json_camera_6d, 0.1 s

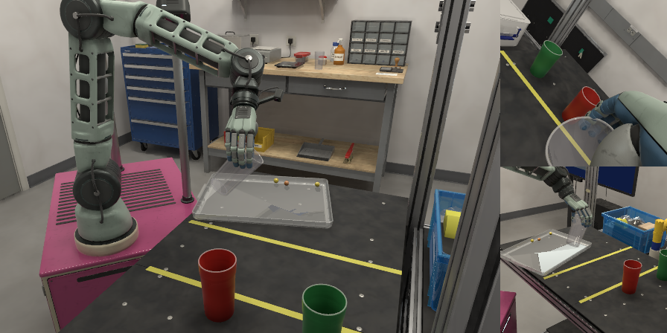R -3 -18 853, 3 96 28, -13 28 -95, 57, tips 12 5 104, 18 74 105, 4 75 105, -11 74 102, -23 71 92. Camera 528, 0 -92 -39
{"arm": {"position": [-0.003, -0.018, 0.853], "rotation": [0.991, 0.003, -0.130, -0.126, 0.284, -0.950], "gripper": 0.057, "thumb": [0.012, 0.005, 0.104], "index": [0.018, 0.074, 0.105], "middle": [0.004, 0.075, 0.105], "ring": [-0.011, 0.074, 0.102], "little": [-0.023, 0.071, 0.092]}}

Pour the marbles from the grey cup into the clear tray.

{"arm": {"position": [-0.011, -0.016, 0.821], "rotation": [0.964, -0.100, -0.245, -0.210, 0.276, -0.938], "gripper": 0.042, "thumb": [0.013, 0.032, 0.101], "index": [0.017, 0.060, 0.104], "middle": [0.003, 0.067, 0.104], "ring": [-0.011, 0.070, 0.102], "little": [-0.023, 0.072, 0.092]}}
